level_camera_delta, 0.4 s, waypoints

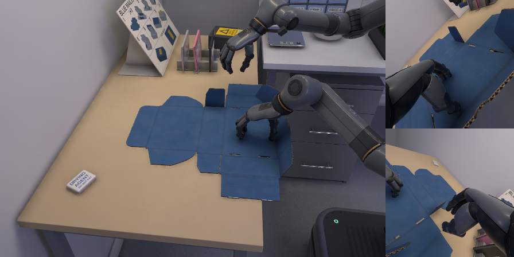R 134 567 1021, -9 99 -6, -96 -11 -26, 30, tips 17 25 123, 26 70 124, 6 72 124, -15 74 121. L 185 681 811, -1 100 0, 93 1 -36, 70, tips 15 -4 123, 28 -90 124, 6 -92 124, -17 -91 121. Base. Camera 699, -2 63 78, 100 3 0

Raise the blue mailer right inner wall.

R524505526496468510507t500496501i500502501m500501500r500500500 L501515497499499499501t502500500i500500500m500501501r500500500 B500500500
